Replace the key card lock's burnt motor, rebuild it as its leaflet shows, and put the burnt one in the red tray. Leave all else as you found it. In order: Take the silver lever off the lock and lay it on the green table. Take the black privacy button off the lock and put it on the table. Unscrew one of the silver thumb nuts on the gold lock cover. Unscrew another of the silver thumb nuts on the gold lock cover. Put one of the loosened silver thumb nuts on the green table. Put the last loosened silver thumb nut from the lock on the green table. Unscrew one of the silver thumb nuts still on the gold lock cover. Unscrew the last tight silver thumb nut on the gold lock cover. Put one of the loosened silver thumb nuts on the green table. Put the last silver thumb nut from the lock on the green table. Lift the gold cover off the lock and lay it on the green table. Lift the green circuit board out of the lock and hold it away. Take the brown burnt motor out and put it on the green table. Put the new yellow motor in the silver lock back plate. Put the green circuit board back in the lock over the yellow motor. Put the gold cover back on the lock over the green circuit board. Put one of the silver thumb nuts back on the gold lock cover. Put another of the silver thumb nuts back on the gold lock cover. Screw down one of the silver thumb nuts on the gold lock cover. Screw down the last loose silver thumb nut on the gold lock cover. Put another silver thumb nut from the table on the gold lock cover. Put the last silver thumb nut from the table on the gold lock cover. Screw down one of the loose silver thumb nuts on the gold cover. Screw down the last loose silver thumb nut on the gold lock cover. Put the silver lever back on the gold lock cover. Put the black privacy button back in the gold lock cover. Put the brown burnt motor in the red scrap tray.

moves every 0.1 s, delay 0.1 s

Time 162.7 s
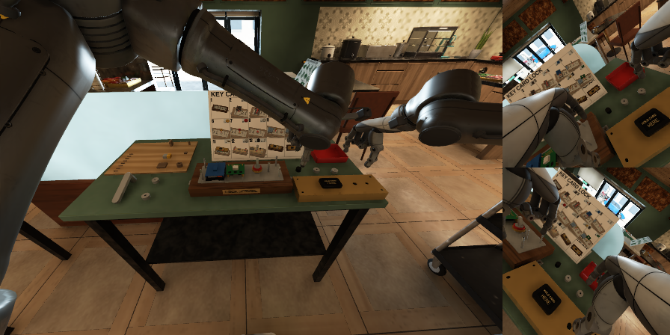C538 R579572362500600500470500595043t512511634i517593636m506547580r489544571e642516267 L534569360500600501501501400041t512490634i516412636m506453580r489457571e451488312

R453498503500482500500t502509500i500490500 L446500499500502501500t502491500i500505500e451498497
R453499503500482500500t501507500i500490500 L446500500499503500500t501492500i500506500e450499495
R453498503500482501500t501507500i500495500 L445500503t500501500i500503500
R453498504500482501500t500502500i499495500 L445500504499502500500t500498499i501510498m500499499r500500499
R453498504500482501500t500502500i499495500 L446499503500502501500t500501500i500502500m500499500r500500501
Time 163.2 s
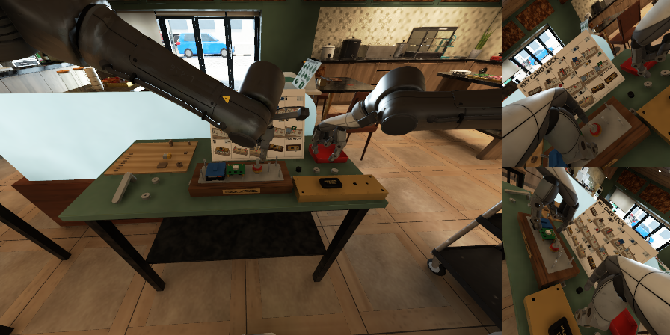C538 R554571365501600500439501579021t514525634i517578636m506547580r489544571e633510284 L505569361500600501497501400024t514478634i517423636m506454580r489457571e423487310

R453499504500481500500i500497500 L446498502500502501500t501496500m500500501e453505484
R453500504500481500500t500509498i501490498m500500499r500500498 L447498501500502500500t500499500i499499500r500500501e455505481
R453500505500482501500t500502500i500498500m500500501r500499500 L447497501500502500500t501490499i501509498m500500499r500500498e455507479
R453500505500482501500t500505499i500493499m501500500r500499500 L446498502499502500500t500498500i499499500m500499500r500500499e456509477
R453500504501482500500t499497501i499503501m500500501r500500501 L446499502499502500500m500500501e459510476
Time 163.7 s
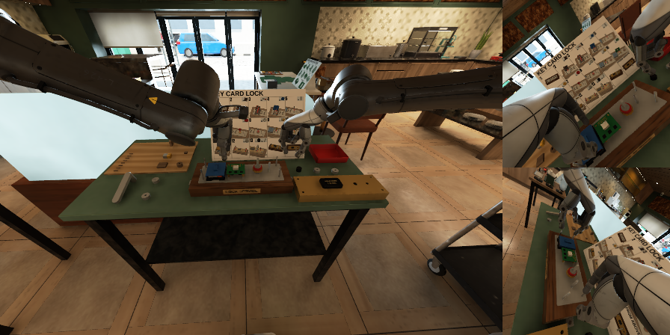C538 R529572368501600499416501554011t515531633i517570635m506547579r489543570e620508302 L477568363500600501493501400018t514475634i517428635m507453580r489457571e396490301

R453499503501482500500 L446499501500502500500i499495501m500500501r500500501e461511474
R454498503500482501500 L447499501500502501500
R455498503500482501500 L447500501500502501500
R455499504500482501500e460512529 L451501501500502500500
R455501503500482500500e458513527 L456502501500502500500
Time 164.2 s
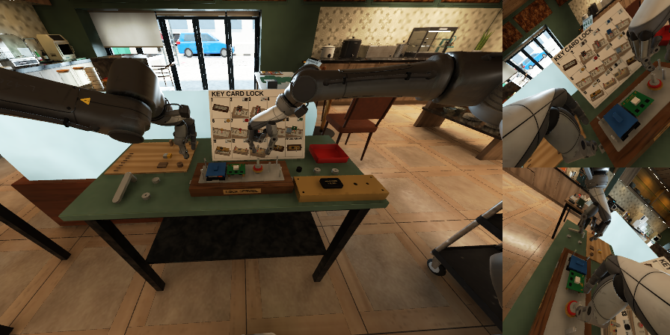C538 R504571370501600500402501522015t515528634i516572636m507547580r489543571e602512318 L448568364500600500488500401020t514474634i516425636m507453580r489457571e375496286

R459507502500484500500e460516524 L468505501
R466514501500487500500e465519520 L480507501
R480519501501492501500e479517513 L492504500
R492519500501497501500
R500511499 L502498499
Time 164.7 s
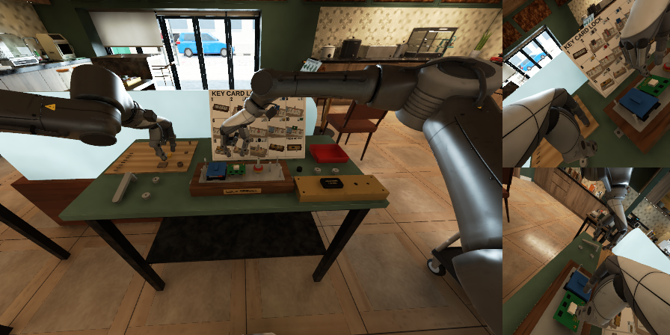C538 R485577372501600499400501495015t515528634i516572636m507547580r489543571e584519329 L433571365500600500486500401020t514475634i516425636m507453580r489457571e367501277

L501499499
hold
hold
hold
hold
